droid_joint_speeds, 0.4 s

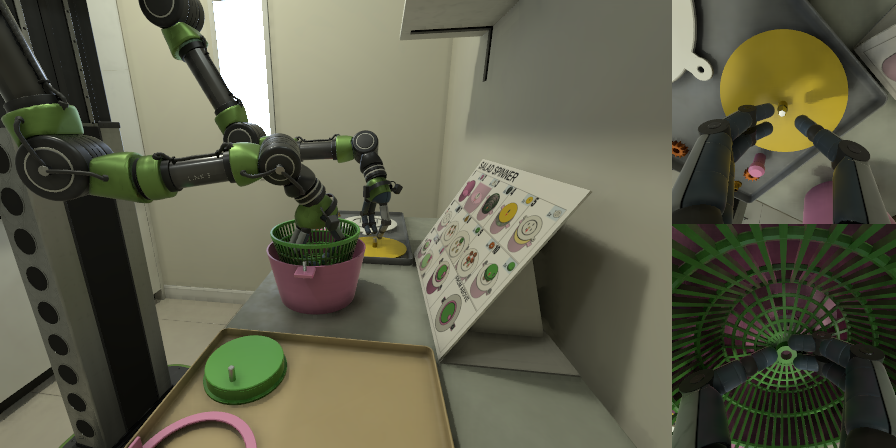R joints -20 9 89 18 -61 152, 543 -18 64, 0 0 -100, -70 -71 0, 12, tips 0 -15 129, 12 13 131, -12 16 131. L joints 8 20 73 33 -73 118, 628 248 62, -2 3 -100, 65 -76 -3, 23, tips 0 21 146, 12 -19 146, -12 -19 146. Torso joints 705. Base. Camera 727 -580 336, -24 93 -29, 97 25 -1

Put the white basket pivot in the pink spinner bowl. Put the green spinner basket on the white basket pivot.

[0.00, 0.00, -0.09, 0.02, 0.08, -0.03, 1.00, 0.000, 0.000, 0.000, 0.000, 0.000, 0.000, 0.000, 0.000, 0.000, 0.00, 0.00, 0.00, 0.00, 0.00, 0.00, 0.82, 0.000, 0.000, 0.000, 0.000, 0.000, 0.000, 0.000, 0.000, 0.000, 0.000, 0.000, 0.000, 0.000]
